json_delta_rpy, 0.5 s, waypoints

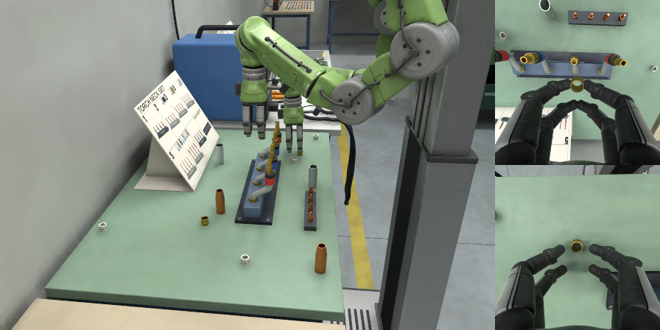R 260 -276 37, -7 1 -100, 0 100 1, 36, tips 18 -26 147, 18 26 146, -18 26 146, -18 -26 146. L 362 29 211, 0 0 -100, 0 100 0, 15, tips 18 15 146, 18 -16 146, -18 -5 146, -18 6 145. Base. Camera 230 1089 652, 13 -88 -45, -99 -13 -3

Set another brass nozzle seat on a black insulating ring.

{"right": {"position": {"x": -1.2, "y": -0.8, "z": -18.4}, "rotation": {"roll": -0.1, "pitch": -0.1, "yaw": 0.0}, "thumb": {"thumb_x": 0.0, "thumb_y": -0.1, "thumb_z": -0.8}, "index": {"index_x": 0.0, "index_y": -0.1, "index_z": 0.0}, "middle": {"middle_x": 0.0, "middle_y": 0.1, "middle_z": -0.1}, "ring": {"ring_x": 0.0, "ring_y": -0.1, "ring_z": -0.1}}, "left": {"position": {"x": -28.2, "y": -7.0, "z": -9.9}, "rotation": {"roll": 0.0, "pitch": 0.4, "yaw": 0.1}, "grip": 0.00, "thumb": {"thumb_x": 0.0, "thumb_y": -11.2, "thumb_z": -4.7}, "index": {"index_x": 0.0, "index_y": 16.5, "index_z": -6.3}, "middle": {"middle_x": 0.0, "middle_y": 14.2, "middle_z": -7.1}, "ring": {"ring_x": 0.0, "ring_y": -14.0, "ring_z": -7.0}}, "base": {"forward": 0.2, "left": 0.1, "turn_left": 0.0}}
